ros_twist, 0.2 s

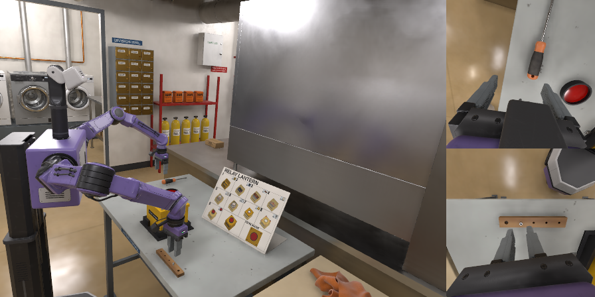R 485 -352 83, 0 0 -100, -52 85 0, 27. L 538 521 92, 0 0 -100, 41 -91 0, 94. Base. Camera 300 -1344 809, 32 90 -28, 95 -31 8

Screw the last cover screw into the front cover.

right_twist: {linear: {x: 0.001, y: -0.002, z: -0.105}, angular: {x: 0.00, y: 0.00, z: 0.00}}
right_gripper: {position: 0.027}
left_twist: {linear: {x: 0.000, y: 0.000, z: 0.000}, angular: {x: 0.00, y: 0.00, z: 0.00}}
left_gripper: {position: 0.094}
cmd_vel: {linear: {x: 0.000, y: 0.000}, angular: {z: 0.00}}
